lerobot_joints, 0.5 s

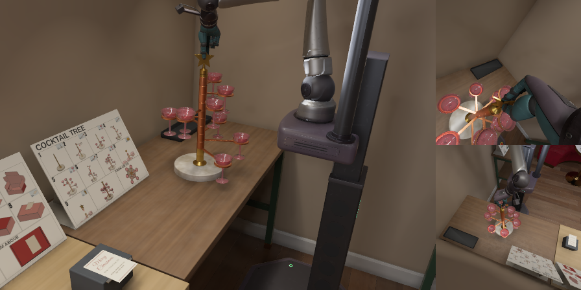R joints 37 18 64 93 -53 85 103, 505 6 494, 0 1 -100, 37 -93 -1, 0, tips 15 38 124, 23 50 126, 6 52 125, -10 43 56, -22 42 51. Torso joints 782. Base. Camera -152 1326 775, 37 -84 -41, -90 -42 6
{"j1.pos": 36.5, "j2.pos": 18.1, "j3.pos": 63.8, "j4.pos": 93.4, "j5.pos": -53.0, "j6.pos": 85.3, "j7.pos": 103.0, "grip.pos": 0, "thumb_x.pos": 14.9, "thumb_y.pos": 37.9, "thumb_z.pos": 123.9, "index_x.pos": 23.1, "index_y.pos": 50.0, "index_z.pos": 125.6, "middle_x.pos": 6.3, "middle_y.pos": 51.6, "middle_z.pos": 125.3, "ring_x.pos": -9.9, "ring_y.pos": 42.9, "ring_z.pos": 55.6, "little_x.pos": -21.6, "little_y.pos": 41.8, "little_z.pos": 50.5, "t1.pos": 782.3, "forward.pos": 0.0, "left.pos": 0.0, "turn_left.pos": 0.0}

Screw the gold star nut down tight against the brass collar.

{"j1.pos": 27.8, "j2.pos": 23.4, "j3.pos": 58.3, "j4.pos": 87.0, "j5.pos": -52.7, "j6.pos": 97.7, "j7.pos": 116.9, "grip.pos": 0, "thumb_x.pos": 21.2, "thumb_y.pos": 69.4, "thumb_z.pos": 108.0, "index_x.pos": 19.7, "index_y.pos": 36.1, "index_z.pos": 120.4, "middle_x.pos": 5.2, "middle_y.pos": 36.7, "middle_z.pos": 116.0, "ring_x.pos": -10.1, "ring_y.pos": 42.3, "ring_z.pos": 55.8, "little_x.pos": -21.3, "little_y.pos": 41.8, "little_z.pos": 50.5, "t1.pos": 782.4, "forward.pos": 0.0, "left.pos": 0.1, "turn_left.pos": 0.0}
